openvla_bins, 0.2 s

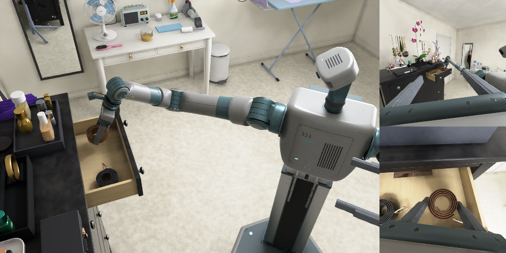R -394 31 1461, -45 69 57, -9 -67 74, 89. L 402 142 864, -84 -30 44, 52 -68 52, 128. Camera 1085, 0 -74 -67

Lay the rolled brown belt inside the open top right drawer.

128 133 133 128 128 128 158 128 128 128 128 128 128 255
